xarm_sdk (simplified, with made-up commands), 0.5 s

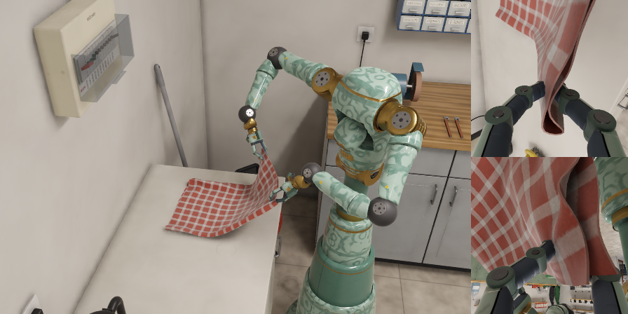R 227 -275 1077, 5 63 -77, -100 2 -5, 0, tips 0 0 96, 0 9 99. L 347 -58 1078, 52 -46 -72, -58 42 -69, 0, tips 0 6 99, 0 -5 99. Camera 1179 923 2169, -46 -67 -58, -82 57 -1
right.set_servo_cartesian([227.5, -274.9, 1077.3, -176.4, 39.1, -88.8])
right.set_gripper_position(0)
right.move_thumb(0.0, 0.1, 96.2)
right.move_index(0.0, 9.1, 98.7)
left.set_servo_cartesian([347.2, -57.8, 1077.6, -136.2, -2.9, -128.8])
left.set_gripper_position(1)
left.move_thumb(0.0, 5.7, 98.9)
left.move_index(0.0, -5.3, 98.6)

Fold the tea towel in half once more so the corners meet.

right.set_servo_cartesian([251.3, -292.7, 1210.2, -173.5, 35.3, -86.0])
right.move_thumb(0.0, 18.7, 83.7)
right.move_index(0.0, -23.8, 76.2)
left.set_servo_cartesian([352.1, -62.3, 1210.5, -146.2, -4.3, -122.4])
left.set_gripper_position(0)
left.move_thumb(0.0, -20.3, 82.0)
left.move_index(0.0, 25.3, 76.1)
